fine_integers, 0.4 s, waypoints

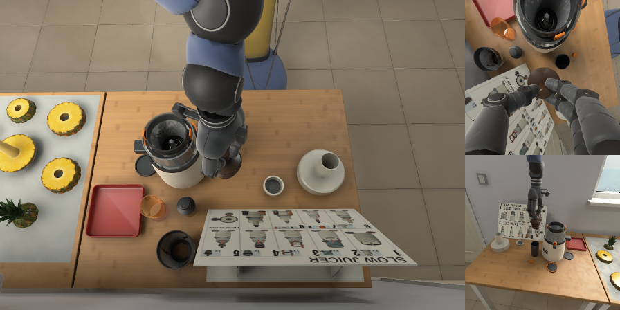R 827 -45 271, 0 1 -100, -90 43 0, 9, tips 0 -17 176, 15 15 178, -15 15 178. Base. Camera 1046 -14 855, -35 -2 -94, -1 100 -2
82663,-4511,27115,-16721,26523,76,890,0,-1673,17600,1517,1467,17806,-1517,1466,17794,0,0,0

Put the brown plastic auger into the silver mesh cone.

81132,-9068,35933,-16481,26723,-1,0,0,-493,17077,1517,383,17406,-1517,527,17440,-7,-2,-1
